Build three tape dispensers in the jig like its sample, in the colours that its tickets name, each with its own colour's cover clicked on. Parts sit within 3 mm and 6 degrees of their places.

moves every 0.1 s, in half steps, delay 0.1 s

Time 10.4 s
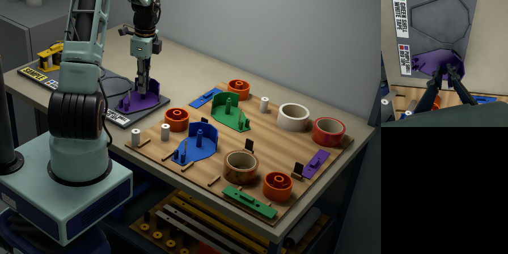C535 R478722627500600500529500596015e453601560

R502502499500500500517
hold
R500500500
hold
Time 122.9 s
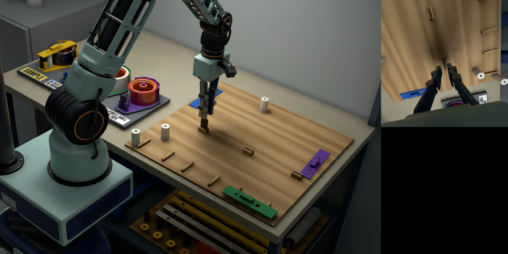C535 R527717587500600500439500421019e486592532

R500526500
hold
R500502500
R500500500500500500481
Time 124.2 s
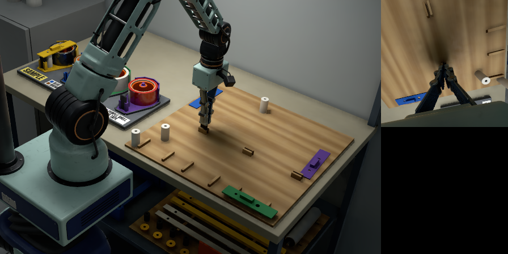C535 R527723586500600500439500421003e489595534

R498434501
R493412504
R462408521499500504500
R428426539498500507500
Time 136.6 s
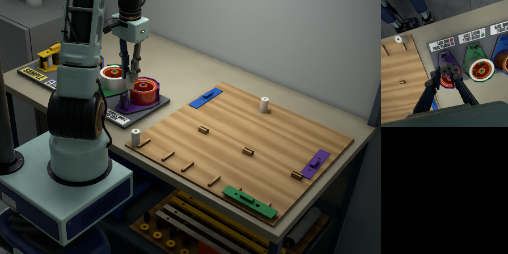C535 R468704613500600499421501561023e453587540

R498506501
hold
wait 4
R500502500
R500508500
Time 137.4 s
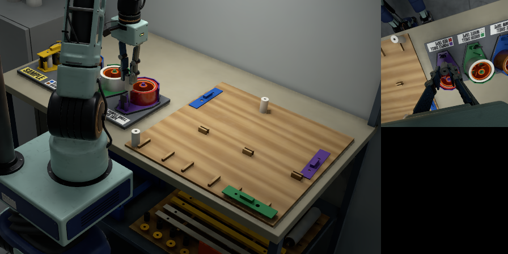C535 R468705614500600500421500561023e453588541

R500512500
R501512502
R500510500
R500506500
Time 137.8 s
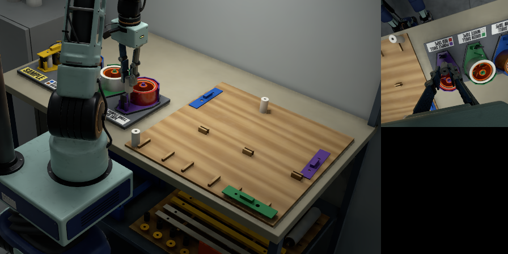C535 R468708614500600500421500561023e453588543

hold
hold
R500516500
R500534500
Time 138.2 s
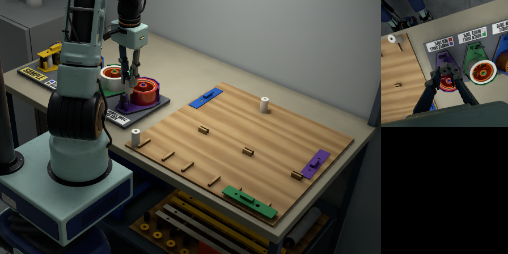C535 R468708614500600500421500561023e453589543

R500550500
R500554500
R499544498
R499526498
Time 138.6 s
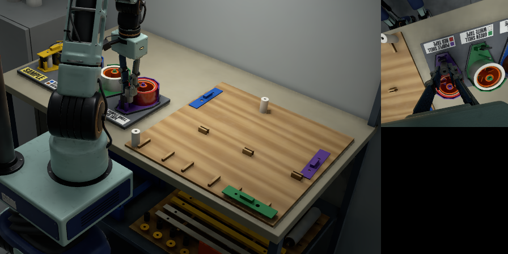C535 R468718614500600500421500561023e454592548

R500510500
R500502500
hold
hold
R500500500500500500514
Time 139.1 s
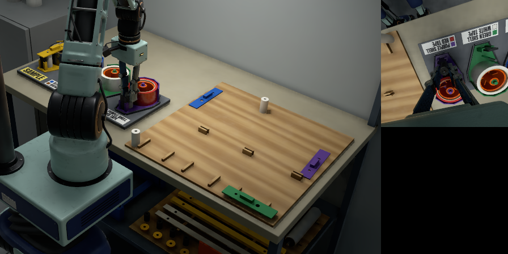C535 R468721614500600500421500561023e454593550

R500500500500500500513
hold
hold
hold
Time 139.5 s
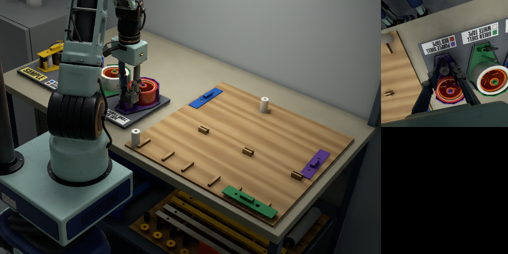C535 R468721614500600500421500561036e454593550

hold
R500486500
R502468501
R513444501
R532428501500500500505
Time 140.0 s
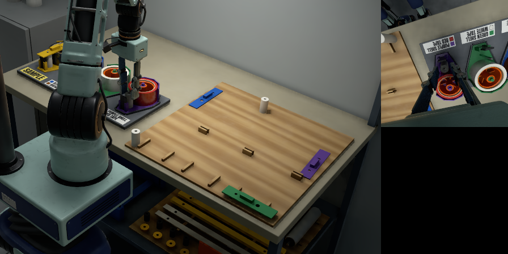C535 R468717614500600500421500561036e454592548

R568434504502500499500
R600454507501500498503
R617478509501500498500
R621492509
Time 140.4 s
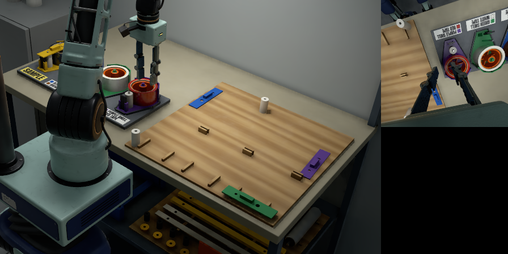C535 R485704615501600502421500561039e458589543

R623500509503500497500
R623504507
R621504508503500497500
R623504509503502497503
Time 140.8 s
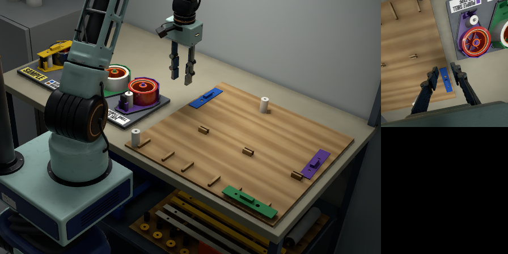C535 R511704616502600503421500561039e468593547

R623502509503502497500
R623502509505500496504
R623504507
R623504507503500497500
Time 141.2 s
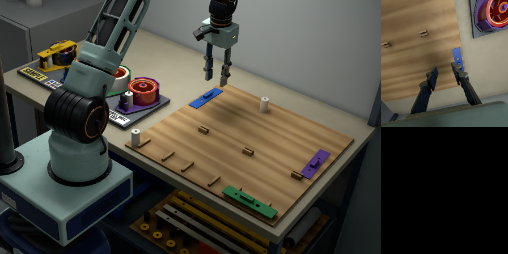C535 R538704617504600505421500561044e481601551

R621508509503500497500
R619510508505500496500
R610518506
R593524507503500497505
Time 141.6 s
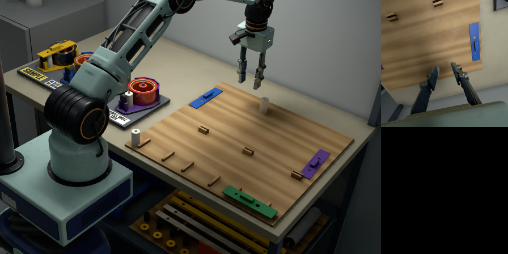C535 R564706619505600507421500561044e496615555

R560530506
R530526504
R509514502
R502504501
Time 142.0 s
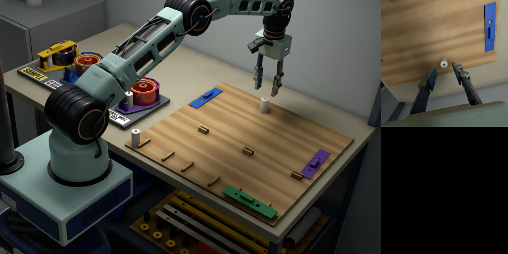C535 R576712619505600508421500561049e506630557

R500500500501500498500
hold
R500498500500500500503
hold
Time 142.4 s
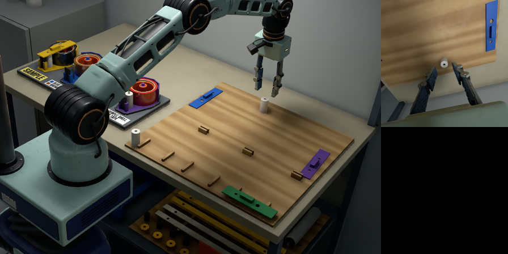C535 R576712619506599508421500561049e506629557

R500500500500502500495
hold
hold
hold
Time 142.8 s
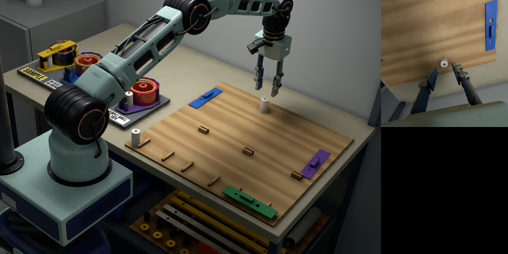C535 R576712619506599508421500562046e506629557

hold
R500512500
R500526500
R500544500
R500554500
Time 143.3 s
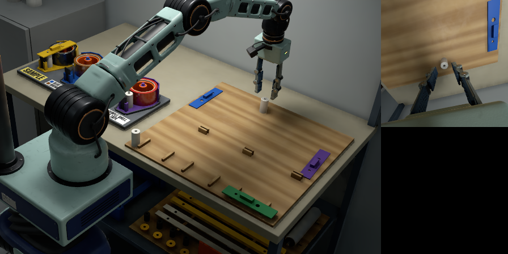C535 R576715619506599508421500562046e506630557

R500548500
R500530500
R500514500
hold
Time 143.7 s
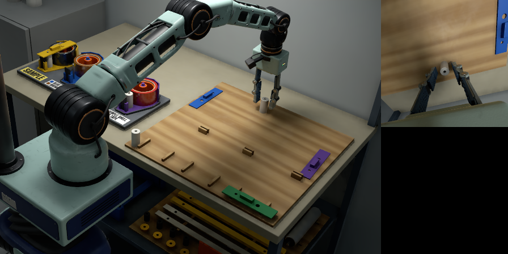C535 R576724619506599508421500562046e507633558

hold
R502500499500500500460
R502500499500500500460
R500500500500500500460
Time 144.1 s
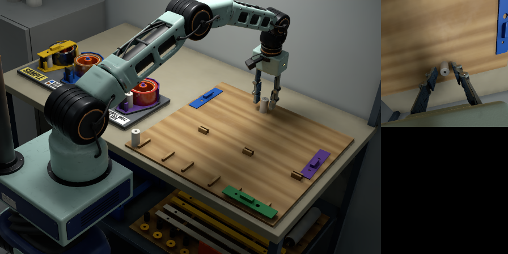C535 R576724619506599508421500562042e507633558

R500500500500500500463
hold
R500500500
hold
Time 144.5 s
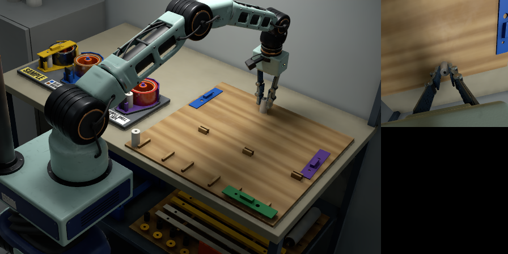C535 R576724619506599508421500562023e507633558

hold
R500484500
R500464500
R498430501
R490408501
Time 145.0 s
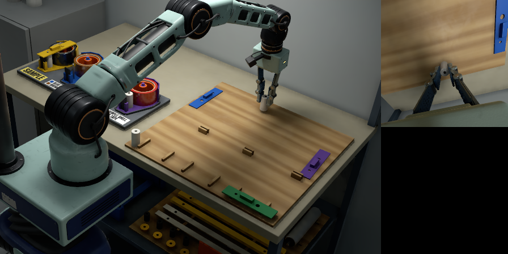C535 R576721619506599508421500562023e507632558

R454406505
R415424507
R387452511
R374474511
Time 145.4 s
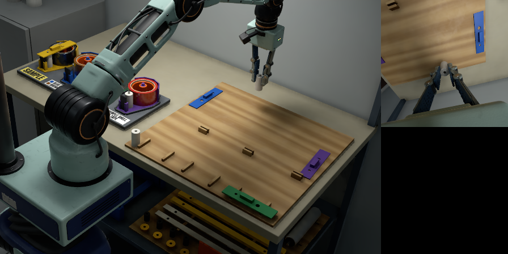C535 R566702620507599509422500562023e499618555

R370488512
R368494512e423446493
R368498512
R372498511
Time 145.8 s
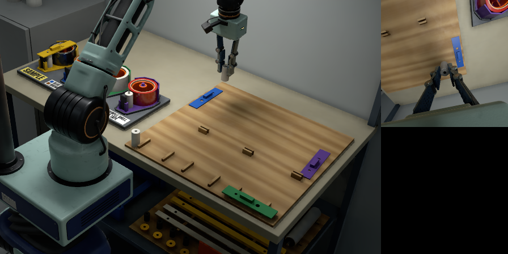C535 R538699623507599509422500562023e481602552

R372496509
R372496511498498501500
R372498511
R368498512
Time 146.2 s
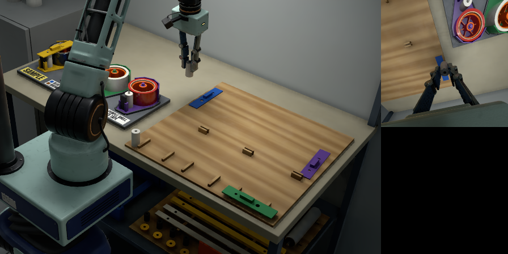C535 R510698626507599509421500562023e467594549

R370496512
R372496511
R374498511
R376500510
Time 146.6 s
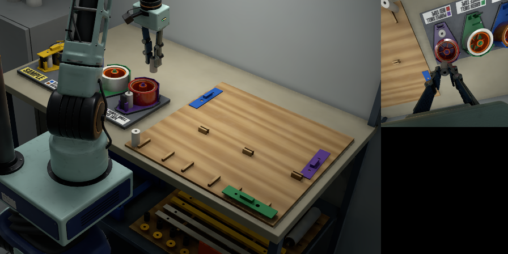C535 R482698629507599508421500562023e455591547

R382502510
R391508510
R401518509
R413528508500500500500
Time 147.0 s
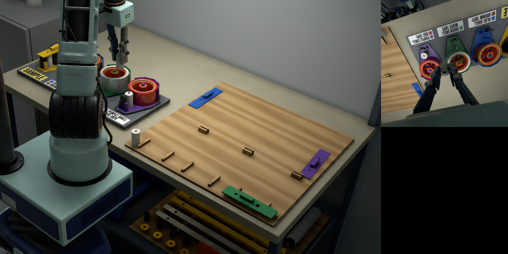C535 R456698631507599508421500562023e446591547

R441532504
R471530502
R492518500
R498508501
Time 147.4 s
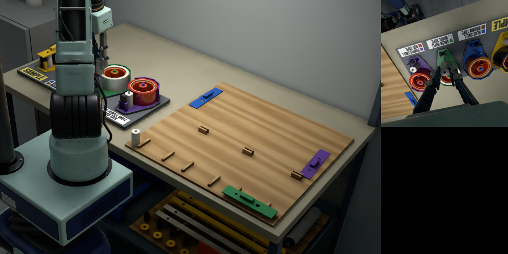C535 R443705633507599508421501562023e441593550

hold
hold
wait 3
R500502500
R500506500
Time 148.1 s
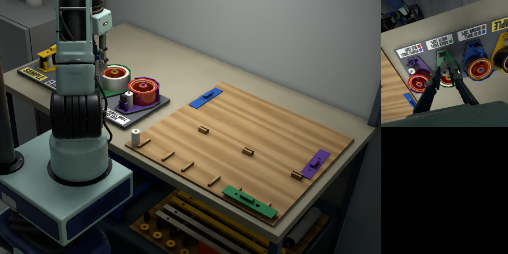C535 R442706633507599508421500562023e441593551

R499510498501500498500
R499512498
R498510501504500499500
R498508501
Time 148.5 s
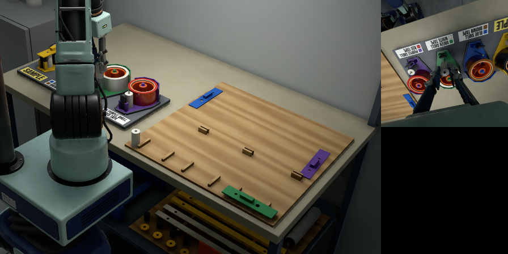C535 R442708632508599509421500562023e441594551

R500498500498500501500
hold
hold
R500500500
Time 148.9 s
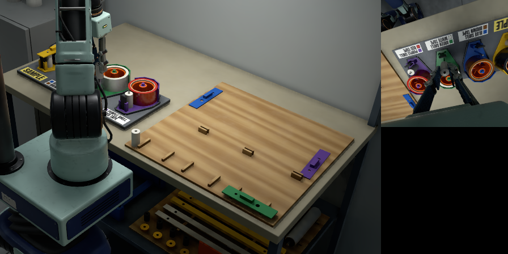C535 R442708632507599509421500562023e441594551

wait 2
R500498500
R500496500
R500494500498500501500
R499496502
hold
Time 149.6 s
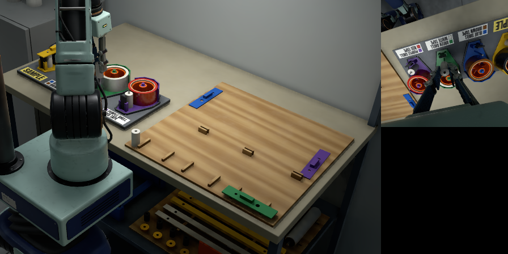C535 R442707632507599509421500562023e441593551

R500506500
R499510498
R499512498
R500506500
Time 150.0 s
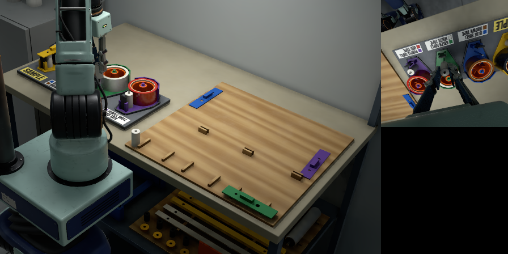C535 R442708633507599508421501562023e441594552

hold
hold
R500516500
R500532500
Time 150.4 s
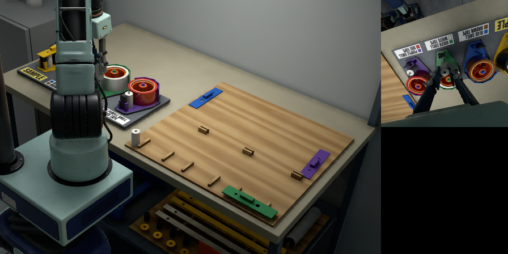C535 R442709633507599508421501562023e441594552

R499548498
R498554499
R498544499
R498526499
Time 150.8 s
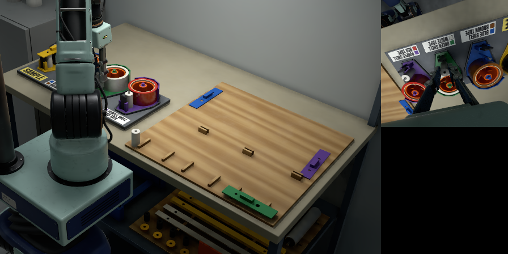C535 R442718633508599508421501562023e440597556

R498512499
hold
hold
hold
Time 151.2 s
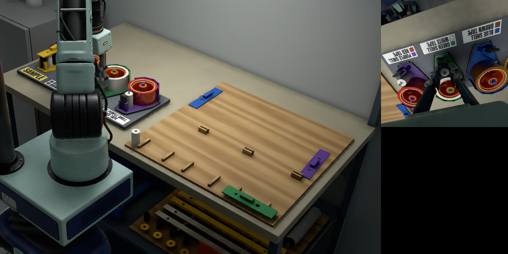C535 R442722633507599508421501562023e440599558

R498500499498500501514
R498500499498500501513
hold
R502498499
hold
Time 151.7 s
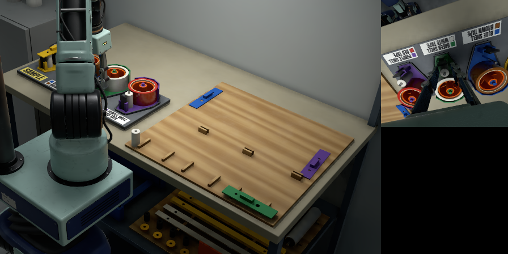C535 R442722633507599507421501562036e440599558

hold
hold
R500486500
R500470500
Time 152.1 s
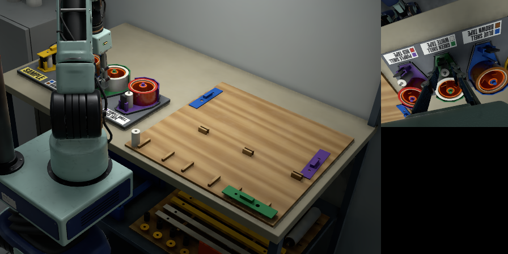C535 R442721633507599507421501562036e440599558

R502446493498504501500
R509430481498512501505
R528432453500528500500
R542450422500544500500
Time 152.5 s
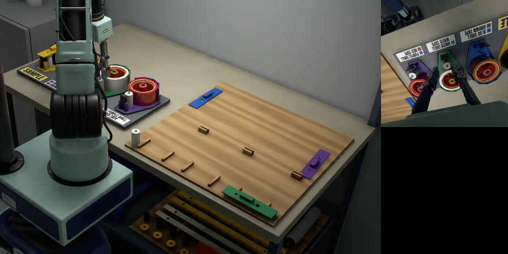C535 R444709630507600507426501567041e441594552

R551470407500554500500
R553486400498558501500
R555498399498560499500
R553502402498558499500
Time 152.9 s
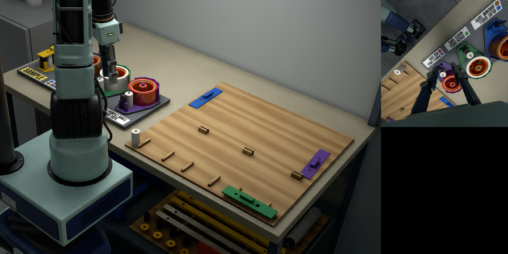C535 R454703609509600504458500591041e443585536

R551504400498558499505
R553504400498558499503
R553506400498558499500
R553512402498558499500
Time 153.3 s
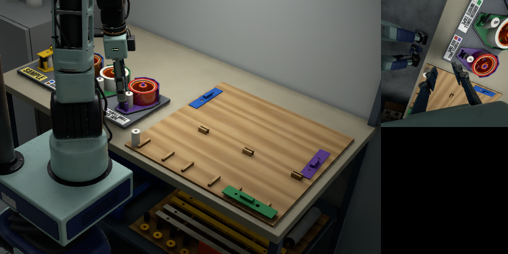C535 R466704587510600500500500600044e446580522

R549520409498552499500
R540526427499542498500
R526526453498528499500
R512524478498514499500
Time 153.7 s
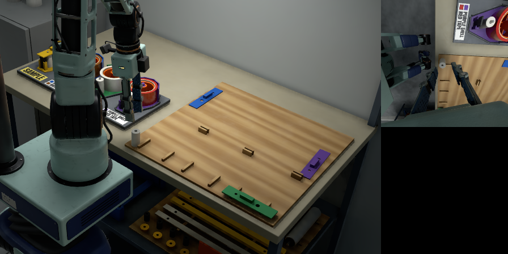C535 R475709569509600497536500593044e449578512

R504516493499504498505
hold
R500498500500500500500
R500500500498500501497
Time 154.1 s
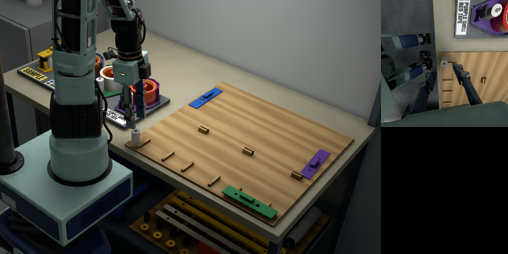C535 R476712567509599496539500592049e450578514

R500500500
R500500500500500500500
hold
hold
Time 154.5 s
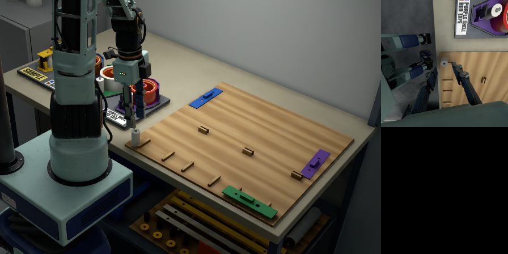C535 R476711567509599495539501592046e450578514

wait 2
R498512501
R498526501
R498542501
R500552500
